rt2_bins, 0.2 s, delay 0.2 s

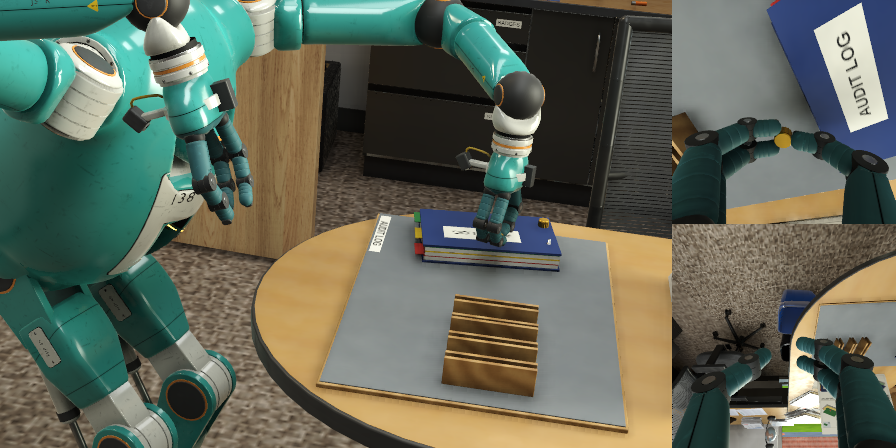R 415 -394 1033, 36 8 -93, -25 97 -1, 27, tips 0 -23 146, 12 21 147, -12 21 147. L 581 165 806, 0 -5 -100, 12 99 -5, 9, tips 0 15 129, 12 -11 130, -12 -11 131. Base. Camera 971 -1397 1521, -36 84 -40, 91 42 6

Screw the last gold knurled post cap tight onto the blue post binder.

0 128 128 128 128 128 128 201 128 128 128 128 128 128 128 128 128 145 157 127 128 127 191 255 128 128 128 128 128 128 128 128 128 128 128 128
